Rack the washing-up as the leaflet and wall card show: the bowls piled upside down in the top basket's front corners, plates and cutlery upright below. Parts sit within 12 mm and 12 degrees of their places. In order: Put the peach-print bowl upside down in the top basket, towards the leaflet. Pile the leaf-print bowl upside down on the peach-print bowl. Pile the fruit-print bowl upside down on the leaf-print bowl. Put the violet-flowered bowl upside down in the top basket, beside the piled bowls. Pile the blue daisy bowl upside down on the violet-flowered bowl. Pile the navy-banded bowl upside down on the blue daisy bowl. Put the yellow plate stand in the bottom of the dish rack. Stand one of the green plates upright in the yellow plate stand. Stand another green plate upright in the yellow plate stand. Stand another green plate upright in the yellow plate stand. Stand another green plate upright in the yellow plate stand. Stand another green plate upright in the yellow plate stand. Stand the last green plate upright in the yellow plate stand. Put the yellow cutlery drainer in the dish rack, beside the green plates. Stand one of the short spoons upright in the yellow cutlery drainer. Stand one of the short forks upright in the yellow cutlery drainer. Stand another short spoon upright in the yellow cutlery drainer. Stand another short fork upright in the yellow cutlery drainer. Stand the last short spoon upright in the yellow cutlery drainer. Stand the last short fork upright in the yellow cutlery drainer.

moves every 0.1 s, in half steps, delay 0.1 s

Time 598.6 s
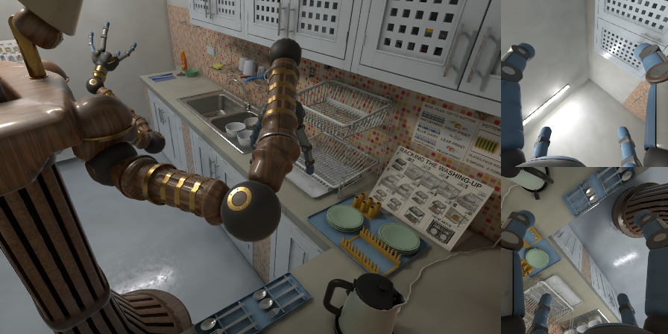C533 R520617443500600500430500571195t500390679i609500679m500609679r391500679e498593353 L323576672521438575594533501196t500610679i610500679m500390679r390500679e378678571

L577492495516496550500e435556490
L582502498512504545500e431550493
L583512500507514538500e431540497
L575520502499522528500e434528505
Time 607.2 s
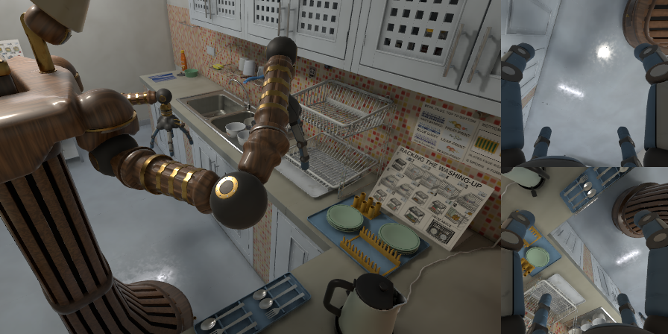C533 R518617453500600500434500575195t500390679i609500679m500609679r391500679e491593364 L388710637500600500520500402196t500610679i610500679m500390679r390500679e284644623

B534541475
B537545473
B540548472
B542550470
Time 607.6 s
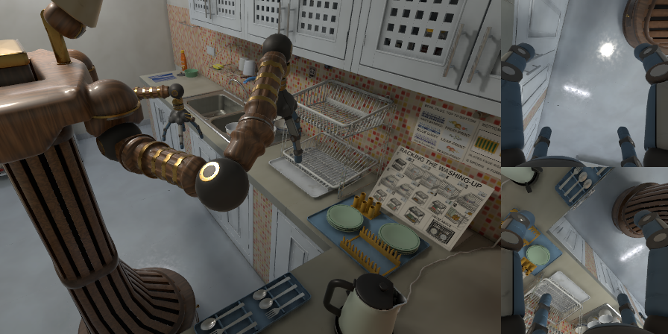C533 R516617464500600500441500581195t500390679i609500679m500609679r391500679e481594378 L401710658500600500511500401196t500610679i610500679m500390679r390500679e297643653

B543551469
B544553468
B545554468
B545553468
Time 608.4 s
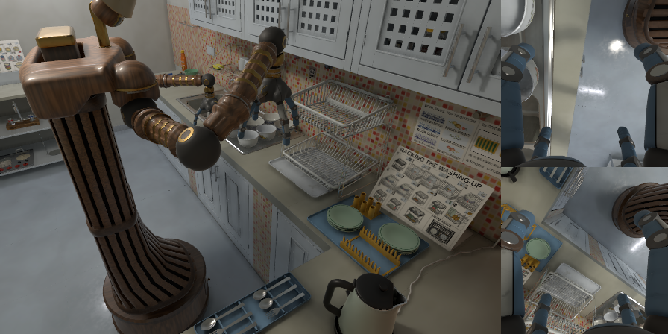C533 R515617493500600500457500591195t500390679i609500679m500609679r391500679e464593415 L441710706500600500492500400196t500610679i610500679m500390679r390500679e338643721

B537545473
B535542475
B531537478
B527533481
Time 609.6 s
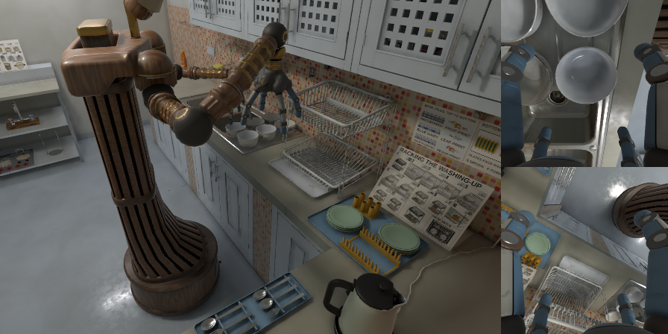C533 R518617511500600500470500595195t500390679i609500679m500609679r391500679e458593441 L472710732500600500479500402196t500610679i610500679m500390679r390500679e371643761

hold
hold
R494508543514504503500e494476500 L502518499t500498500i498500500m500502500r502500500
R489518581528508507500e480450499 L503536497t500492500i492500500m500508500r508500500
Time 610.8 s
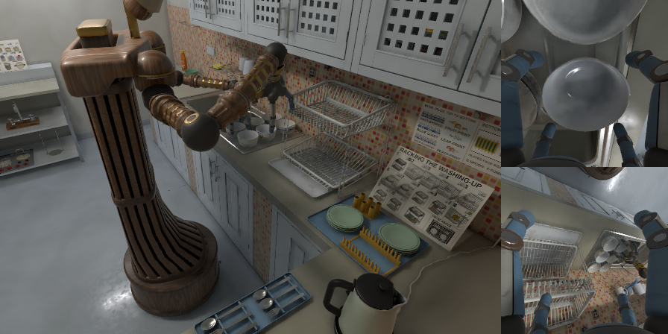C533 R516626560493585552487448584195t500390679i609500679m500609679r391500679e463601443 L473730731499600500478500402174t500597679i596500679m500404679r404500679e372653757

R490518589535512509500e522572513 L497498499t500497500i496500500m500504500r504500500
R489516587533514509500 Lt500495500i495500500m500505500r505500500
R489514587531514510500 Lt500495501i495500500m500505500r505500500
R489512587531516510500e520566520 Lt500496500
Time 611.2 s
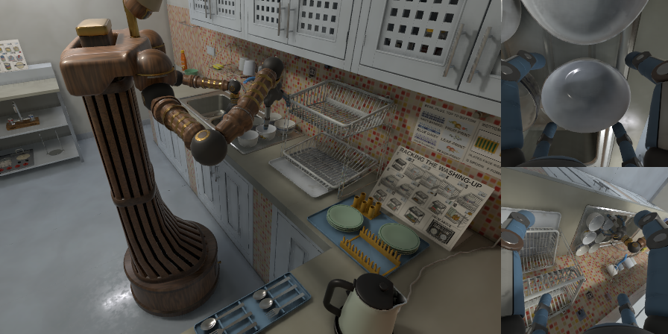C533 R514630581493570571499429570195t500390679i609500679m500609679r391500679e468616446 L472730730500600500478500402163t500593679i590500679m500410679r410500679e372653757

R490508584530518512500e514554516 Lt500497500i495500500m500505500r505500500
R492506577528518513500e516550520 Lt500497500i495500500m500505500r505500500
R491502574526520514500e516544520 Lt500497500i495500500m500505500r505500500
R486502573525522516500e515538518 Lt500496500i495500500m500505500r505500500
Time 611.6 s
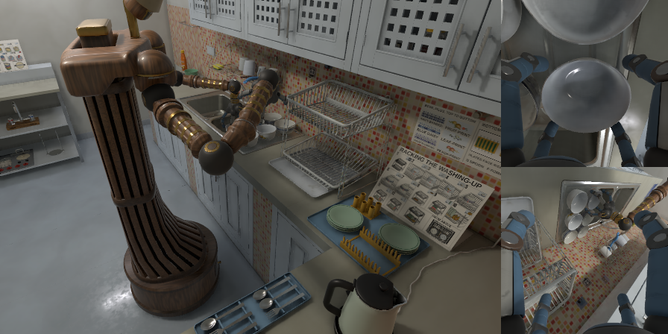C533 R513631599498554584516417554195t500390679i609500679m500609679r391500679e472626450 L472730730500600500478500402154t500589679i585500679m500415679r415500679e371653757

R486500573523522517500e517528517 L499498498t500496500i495500500m500505500r505500500
R485498569523520515500e520516520 Lt500496500i495500500m500505500r505500500
R488498543514514510500e513508512 Lt500496500i495500500m500505500r505500500
Re503506503 Lt500496500i495500500m500505500r505500500
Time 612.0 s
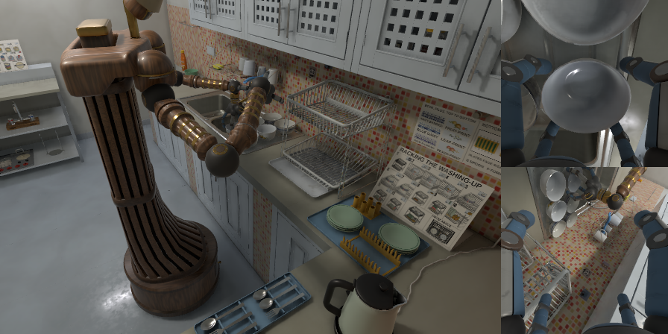C533 R511631613504542591532413538195t500390679i609500679m500609679r391500679e476628454 L473730730500600500478500402144t500584679i579500679m500421679r420500679e372653757

Lt500495500i495500500m500505500r501500500
Lt500495500i495500500m500505500r499500500
Lt500496500i499500500m500505500r499500500
Lt500500501i498500500m500502500r502500500
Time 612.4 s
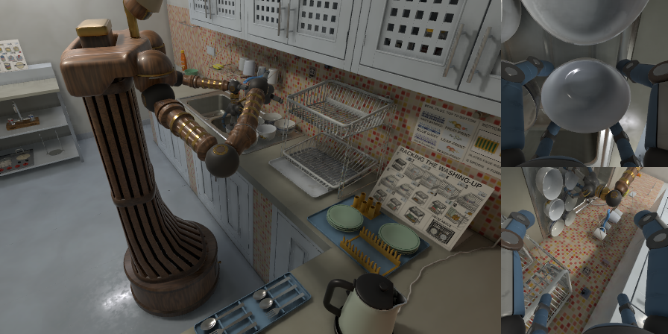C533 R511631613505541591532413537195t500390679i609500679m500609679r391500679e475629454 L473730730500600500478500402136t500580679i576500679m500424679r421500679e372653757

R497498499 Lt500494500i489500500m500511500r512500500
R495496498 L499498498t500487499i480500498m500520498r521500498
Lt500482499i475500497m500526497r526500498
Lt500484499
Li476500497
Lm501524497
R497500514506506504500 L497482499
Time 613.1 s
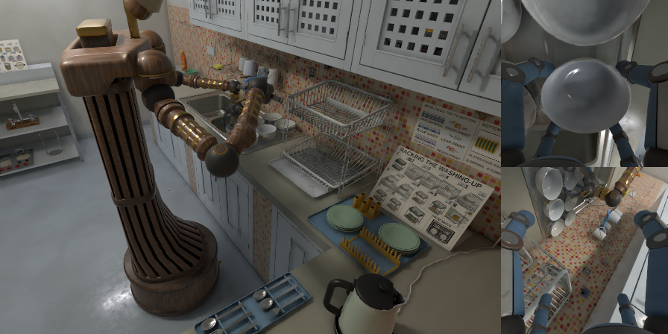C533 R510630613505541591532413538195t500390679i609500679m500609679r391500679e475629453 L473730730500600500478500402132t500578679i574500679m500426679r423500679e372653757

R493500541515514512500 L497452497
R490498559521520516500 L497434497
R487496564521520518500 L497428499e509466514
R487496564521520516500 L499430496e509466514
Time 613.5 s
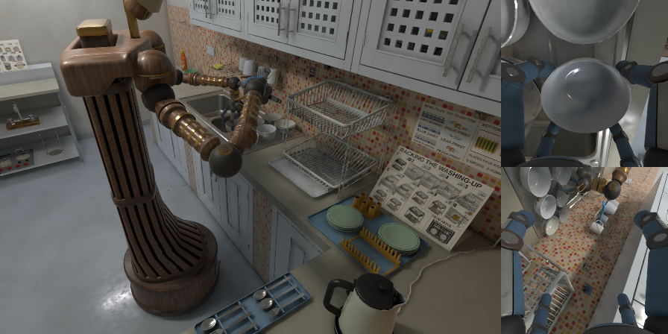C533 R509630623512532594544413524195t500390679i609500679m500609679r391500679e480633459 L472720730500600500478500402132t500578679i574500679m500426679r423500679e372648759

R487500564521522516500e526604571 L501434497497500499500e508470510
R487500564521524518500e522612584 L502438495494502496500e501478508
R485498565521524518500e519610593 L506440487492506490500e493488505
R486496556520520514500e512592585 L510444479488508483500e485500499
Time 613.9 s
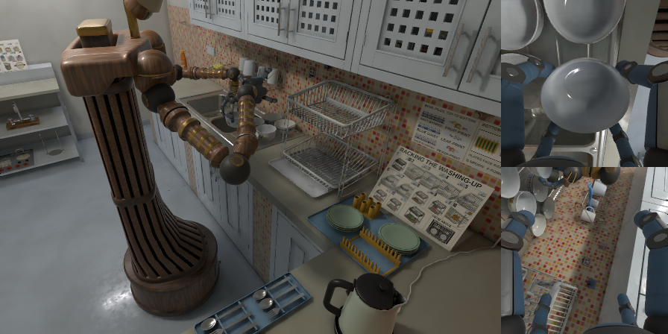C533 R508630638523520595558418503195t500390679i609500679m500609679r391500679e486656477 L473706729503600498477498403132t500578679i574500679m500426679r423499679e371643761

R491496529512510509500 L516448473482510479500
L519452470478512476500
R498498494 L519452465478512474500
L519452465480512473500
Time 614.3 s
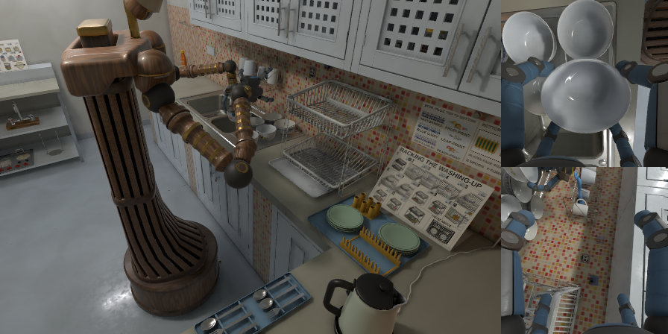C533 R507630644528515595562422493195t500390679i609500679m500609679r391500679e486662482 L478695723519597483468489406132t500578679i574500679m500426679r423499679e365648759

L521454465480512473500
L521454465477512472500i476499497r524502498e483536483
L519454465477512472500
L518454468478512474500
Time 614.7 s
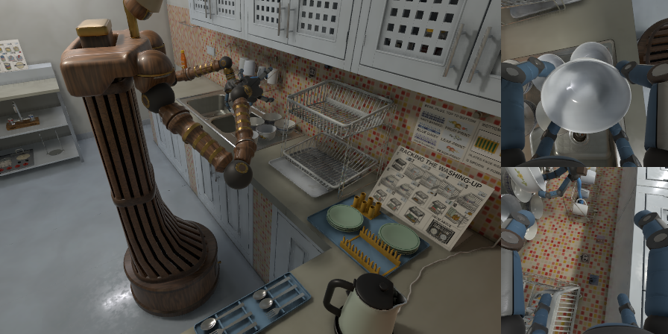C533 R507630644529515595562422493195t500390679i609500679m500609679r391500679e486662482 L483684715535587465456483412132t500578679i574500679m500426679r423500679e360656755

R497498497 L520454467478512474500
L522452467477512472500
L521454465477512472500
L519456465478512474500
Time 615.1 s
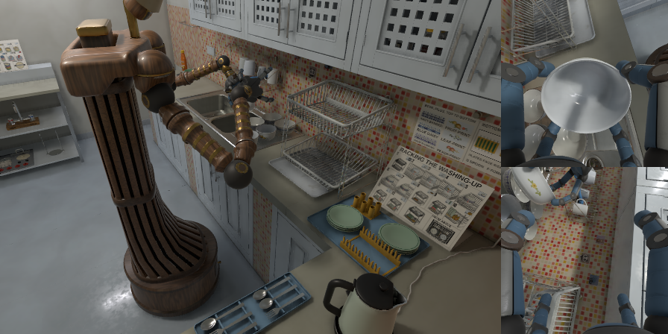C533 R507629644529515595562422493195t500390679i609500679m500609679r391500679e486662482 L489674707547571448444478420132t500578679i574500679m500426679r423500679e360666750

L519454463479512471500e511542472
L518454462479512471500e513542472
L519456463478512474500
L521458465478512474500
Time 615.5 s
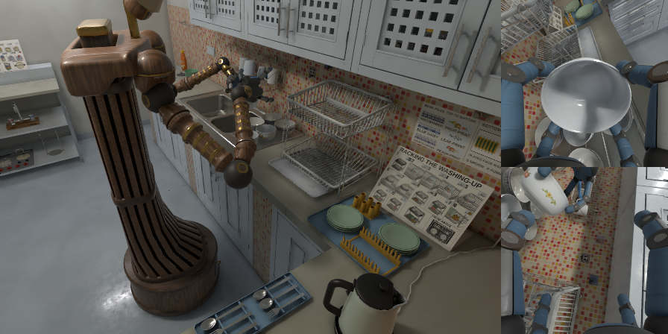C533 R507629644529515595562422493195t500390679i609500679m500609679r391500679e486662482 L493663699554551433432479429132t500578679i574500679m500426679r423500679e363675743

L520456467477512472500
L520454467477512472500
L521454463477512472500
L522458460477512472500
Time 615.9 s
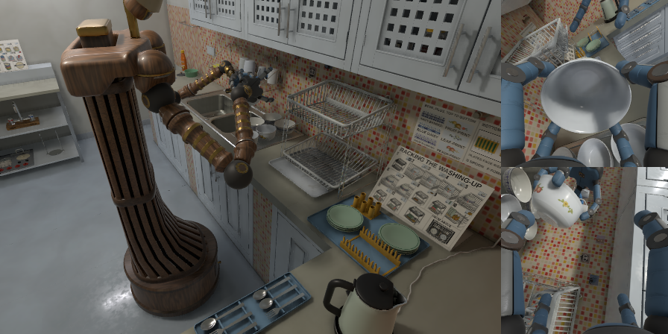C533 R507629644529515595562422493195t500390679i609500679m500609679r391500679e486662482 L499653691555528421422483440132t500578679i574500679m500426679r423500679e370684736

L522458462477512472500e541532466
L522458462478512474500
L521458463478512474500
L521456465477512472500m502524497
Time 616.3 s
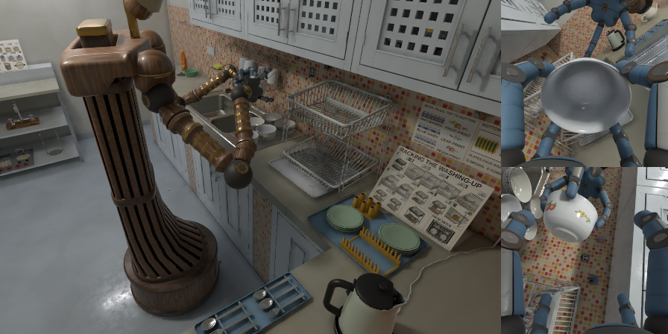C533 R507629644529515595562422493195t500390679i609500679m500609679r391500679e486662482 L504643683550503413414490450132t500578679i574500679m500426679r423500679e379691729

L523456464477512472500
L521464469481510477500
L510482481489504487500
hold
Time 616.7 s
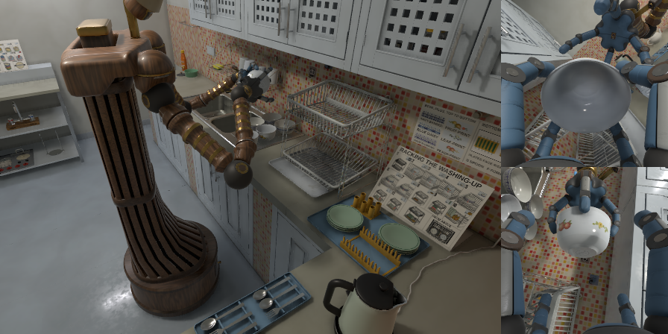C533 R507630644529515595562422493195t500390679i609500679m500609679r391500679e486662482 L509634676541482410409500459132t500578679i574500679m500426679r423500679e388694723

hold
hold
hold
R504500522500502500500t500502500i499500500m500499500r501500500
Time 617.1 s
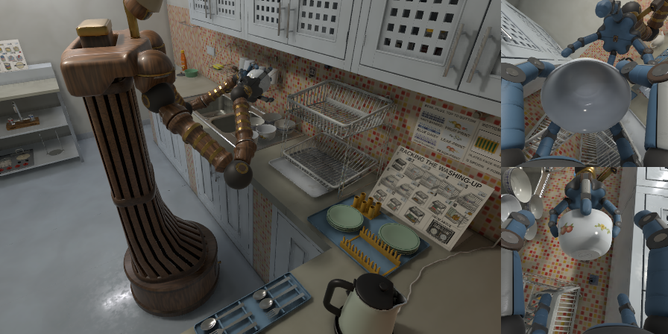C533 R507629644529514595562422493195t500390679i609500679m500609679r391500679e486662482 L508634676541481411409500458132t500578679i574500679m500426679r423500679e388695722

R510502545499502498500t500505501i493500502m500493502r507500502
R512502555499502498500t500502500i498500500m500498500r502500500 L498498501
R512502555t500504501i494500502m500494502r506500502
R511502553499502498500t500513503i481500504m500481504r519500504e529502557
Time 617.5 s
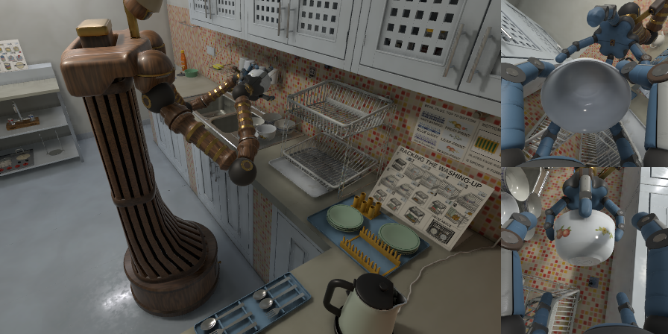C533 R509630654530515594562421493192t500394679i606500680m500606680r394500680e492665495 L509634676541481411409500458132t500578679i574500679m500426679r423500679e388695722

R512502551t500503499i498500499m500498499r502500499e527498556
R512504551499502498500t500501499i501500498m500501498r499500498e523502558
R511506549t500500499i500500499m500500499r500500499e518504555
R505502530500502500500t500513503i481500503m500481503r519500503e510504535
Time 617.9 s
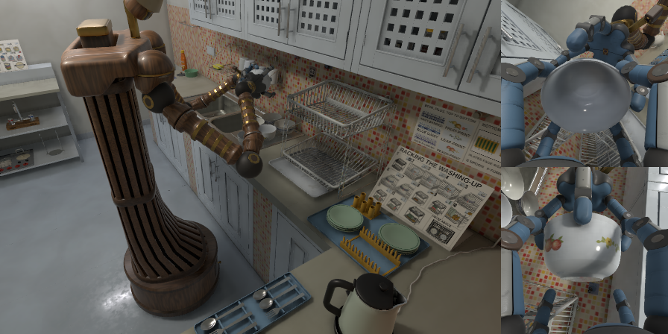C533 R513631666531516594561421494182t500399679i600500680m500600680r400500680e498664507 L509634676541481411409500458132t500578679i574500679m500426679r423500679e388695722

Rt500502500i497500500m500497500r503500500 Li476501497m503524497
R498498494t500495499i507500498m500507498r493500498 L497496497
Rt500495498i509500497m500509497r491500497
Ri502500498m500502498r498500498
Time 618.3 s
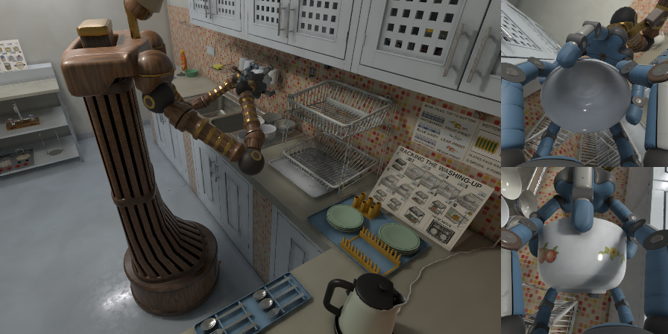C533 R513632669531516594561421493176t500401680i596500681m500596681r404500681e498665509 L508634676541481411409500458132t500578679i574500679m500426679r423500679e388695722

Ri498500499m500498499r502500499
Ri497500499m500497499r503500499
Ri497500500m500497500r503500500
R497496497i496500500m500496500r504500500
Ri495500500m500495500r505500500
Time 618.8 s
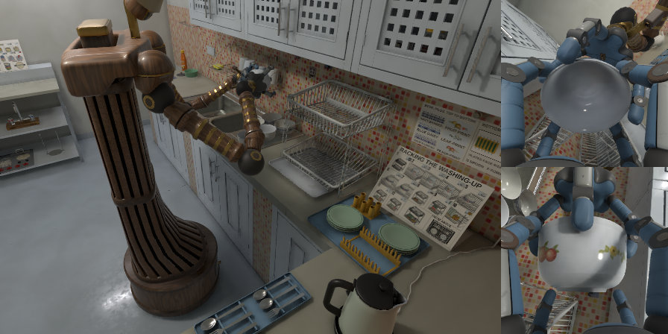C533 R513632669531516594561421493174t500400679i593500679m500593679r407500679e498665509 L508634676541481411409500458132t500578679i574500679m500426679r423500679e388695722

hold
Ri496500500m500496500r504500500
Ri495500500m500495500r505500500
hold
Ri501500500m500495500r505500500
Ri501500500m500495500r505500500
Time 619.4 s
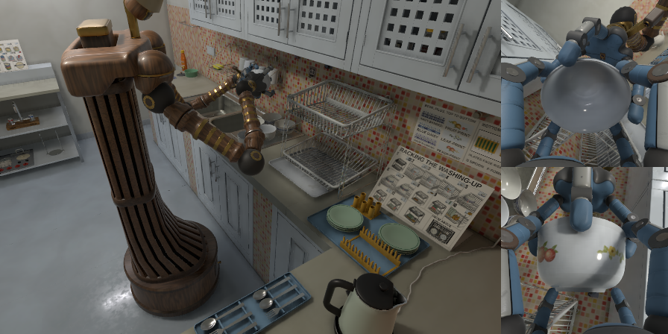C533 R513631669531516594561421493165t500400679i589500679m500585679r415500679e498665509 L509634676541481411409500458132t500578679i574500679m500426679r423500679e388695722

Rm500495500r505500500
Rm500495500r505500500
Rm500495500r505500500
Rm500495500r505500500
Rm500495500r505500500
Rm500495500r505500500
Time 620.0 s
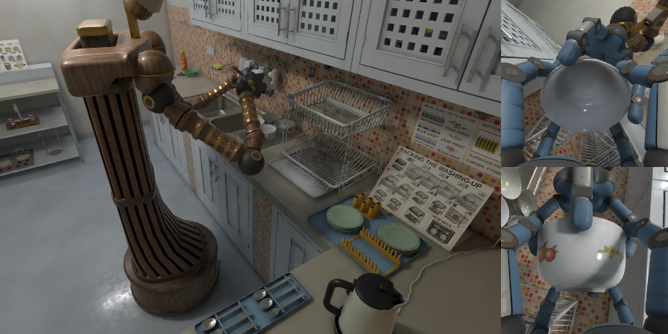C533 R513632669531516594561421493158t500400679i589500679m500578679r422500679e498665509 L508634676541481411409500458132t500578679i574500679m500426679r423500679e388695722

Rm500495500r505500500
Rm500495500r505500500
Rm500495500r505500500
Rm500495500r505500500
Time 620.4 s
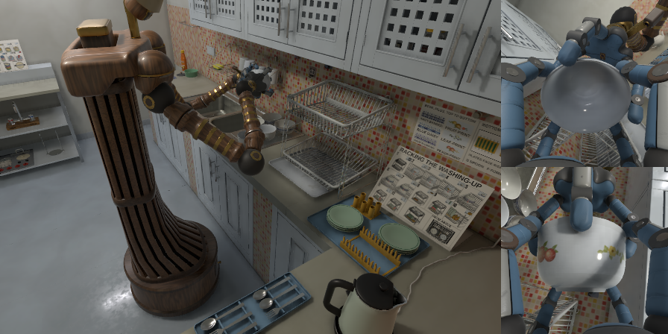C533 R513632669531516594561421493152t500400679i589500679m500572679r428500679e498665509 L508634676541481411409500458132t500578679i574500679m500426679r423500679e388695722

Rm500495500r505500500
Rm500495500r505500500
Rm500495500r505500500
Rm500495500r505500500
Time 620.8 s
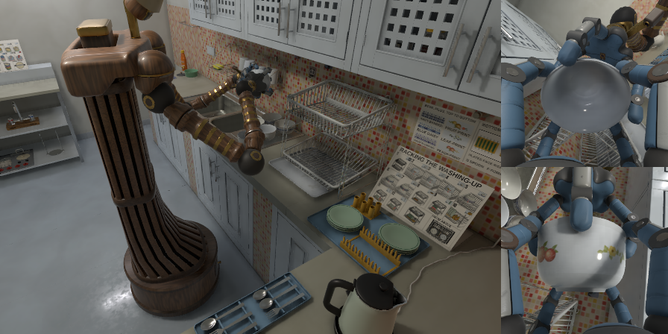C533 R513632669531516594561421493147t500400679i589500679m500567679r433500679e498665509 L508634676541481411409500458132t500578679i574500679m500426679r423500679e388695722

Rm500495500r505500500 Li476499497r524502498
Rm500495500r505500500
Rm500495500r501500500
Rm500495500
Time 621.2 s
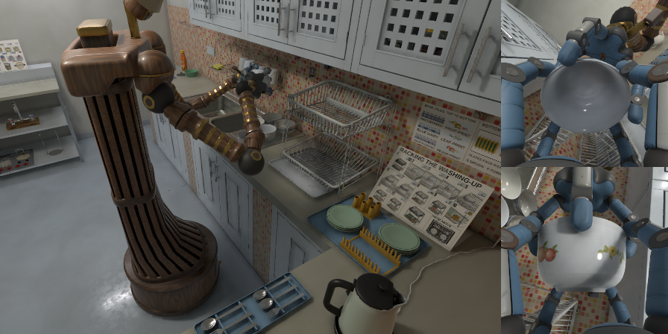C533 R513632669531516594561421493142t500400679i590500679m500561679r437500679e498665509 L508634676541481411409500458132t500578679i574500679m500426679r423500679e388695722

Rm500495500
Rm500495500
Rt500508500i498500500m500498499r502500499
Rt500524500i482500501m500484496r517500497
Rt500535499i464500499m500469490r532500491
Rt500541498i453500495m500457483r543499485
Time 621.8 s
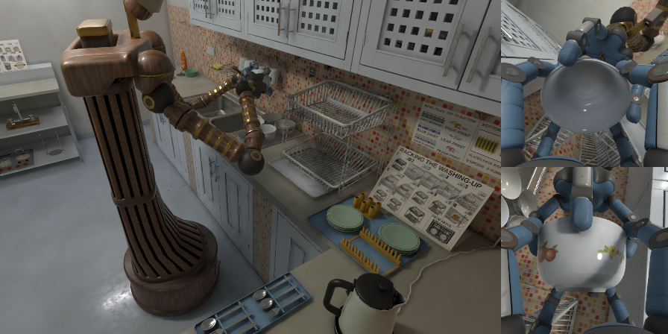C533 R513632669531516594561421493133t500405678i587500679m500558679r439501679e498665509 L509634676541481411409500458132t500578679i574500679m500426679r423500679e388695722

Rt500538499m500456483
hold
R499496496m501458484
hold
Ri457501495
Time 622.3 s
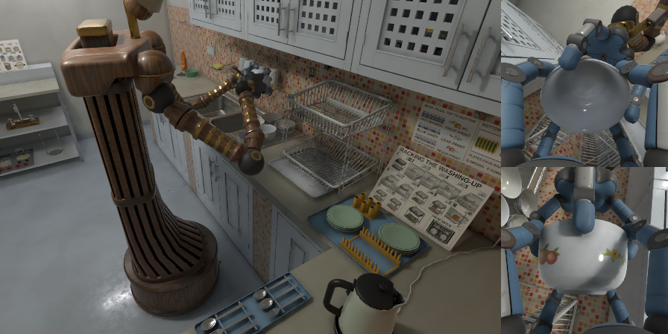C533 R513632669532516593560421493131t500408678i585501679m499558679r439502678e498665509 L509634676542481411410500457132t500578679i574500679m500426679r424500679e388695722

hold
hold
R499496496
hold
Ri457502495r541499485
hold
R501496496
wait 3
Rt500535500i460503497m501461486r538499488
Rt500533500i463503497m501463487r536499489
Rt500532500i464503498m501464488r534500490
Rt500531500i465503498m501465488r533500490
Rt500530500i466503498m501466489
Ri467503499r532500491
Rt500529501m501466490 L497498497500500500500
Ri467504499
L497498497
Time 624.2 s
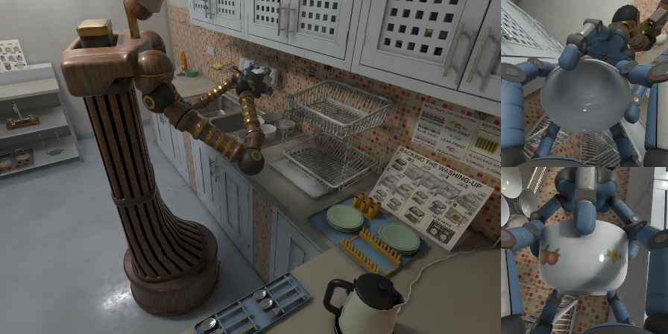C533 R513632669532516593560421493131t500408678i585503679m499559679r439503679e498665509 L509634676543482411410499457132t500578679i574500679m501426679r424500679e388695722

Lt501485499m501524497r523503498
L497500499t501487499i479500498m501521498r519502499
Lt500495500i491500500m501509500r508501500
Lt500501500i501500500m500499500r499500500
Lt500501500i501500500m500499500
Ri468504499m502467490r532501491 Lt500502500i501500500m500498500r498500500
Lt500502500i501500500m500498500r498500500
Lt500504500i504500500m500496500r495500500
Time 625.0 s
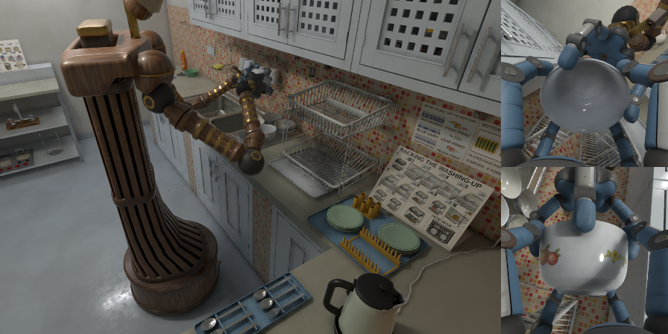C533 R514632669531516594561421493131t500409678i585504679m499559679r439503679e498665509 L509634676542481411410499457138t500580679i578500679m501423679r421500679e388695722

Lt500509500i512500500m500487500r491500500
Lt500514500i519501499m500484500r486500500
Lt500515500i520501499m499481500r483500500
Lt500512500i513500500
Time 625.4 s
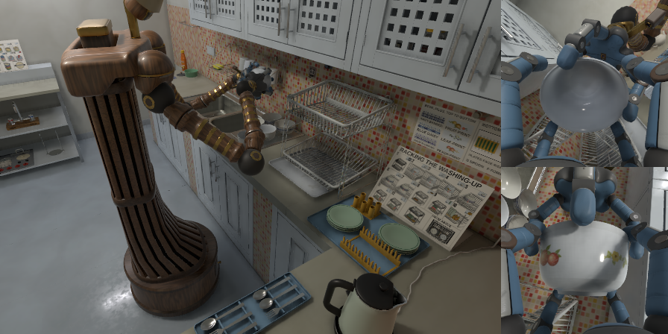C533 R514632669531516594561421493131t500409678i584504679m499560679r439503679e498665509 L509634676542481411410499457167t500594679i595500679m500408679r408500679e388695722

Rt499527501i470503498r533501490 Lt500507500i505500500
hold
Lt500499500
Lt500499500
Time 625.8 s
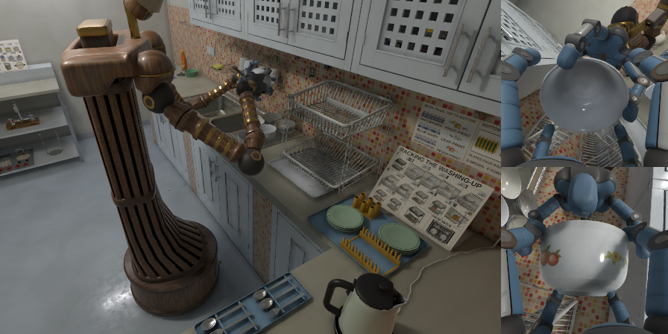C533 R514632669531516594561421493131t500410678i584504679m499560679r439504679e498665509 L509634676542481411410499457180t500600679i600500679m500401679r401500679e388695722

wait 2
L497498497
R499496496 L497500497500502500500
Rt499526501m503466490r533502490
R497496492 L496500501
R502490463493502492500 L483506530
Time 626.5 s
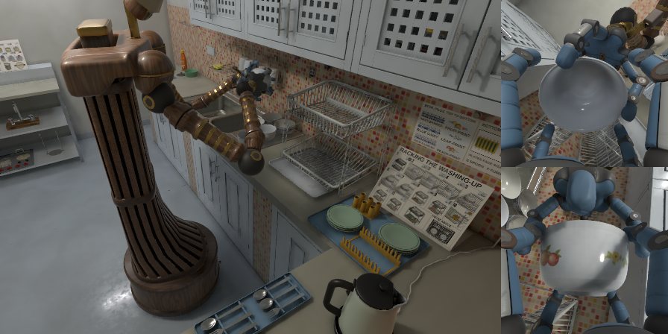C533 R514632668531516594561421493131t500410678i584504679m499560679r439504679e498665508 L509634676541481411409499458180t500600679i600500679m500401679r401500679e388695722

R509482424484502485500 L467516561503498503500
R518476404478502480500e511400402 L465528557510496511500e466490519
R530474402475504477500e506382400 L476540532515492518500i501500500m500499500r498500500e465486526
R541480408472504476500t499525501i471503499r534503490e498382407 L486544514520490525500
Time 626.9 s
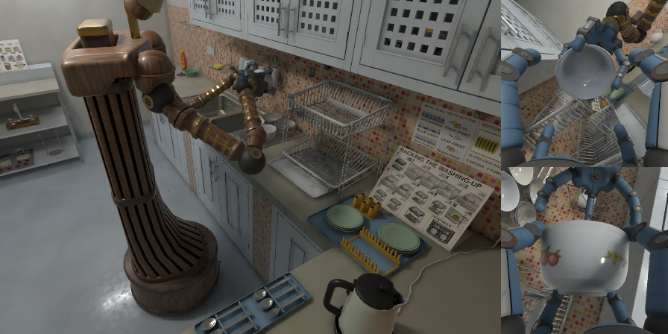C533 R517628652536523590550414502131t500410678i584505679m499560679r439504679e499647489 L503640687545488411411496455180t500600679i600500679m500401679r401500679e380694725

R547486413472502476500t499525501e487386417 L489546506523488528500
R550486414472504476500t499525501e480388420 L491548503525488527500
R551486413472504476500t499525501r533503490e472390429 L491550503525488527500t500501500i501500500m500499500
R551486411472504476500t499525501m503465490e463396428 L491550503525488529500
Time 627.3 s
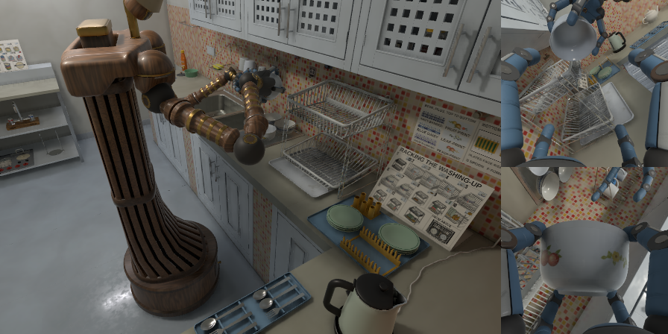C533 R528626633544534583534408520131t500410678i585505679m499561679r439504679e494623471 L502652689553512416417486446181t500600679i601500679m500400679r399500679e372690730

R552486409473504478500t499525501e456398437 L491550503525488529500
R552488409473504478500t499525501e452406443 L491548503523486528500e492472520
R554490408472504476500t499525501e448414451 L492548503523486528500t500501500m500499500r499500500e491464533
R552490409472504476500t499524501r533503490e448420457 L494550500524488530500
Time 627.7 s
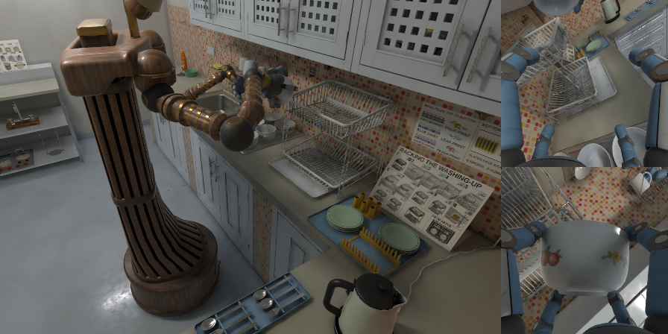C533 R541624612553542574518409538131t500410678i585504679m499561679r439505679e482603457 L500664690556538426427480435183t500601679i602500679m500399679r399500679e368684736

R551482411472504476500t499524501e449422465 L493546505525488529500
R548484410472506476500t499524501e448428468 L493548505525488527500
R548486408474506475500t499524501e447436472 L493548505523488528500t500501500i501500500m500499500r499500500
R545486407474504475500t499524501 L493546505523486528500
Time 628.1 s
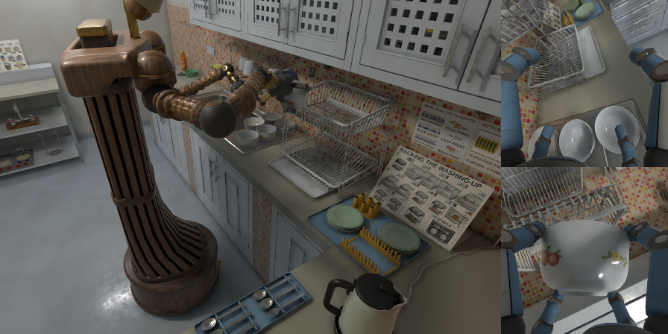C533 R553621592563545563502418557131t500410678i585504679m500561679r440505679e469587449 L499676692551562440438478424185t500602679i602500679m500398679r398500679e369674744

R543490408473504478500t499524501i471504499 L492548503525486527500
R546488409473506478500t499524501 L494550500525488527500
R545484413475506477500t499524501i471504498r533503489e462466488 L494550502523488528500i501500500m500499500
R530488442483504483500t499524501e477476496 L493552505523486528500
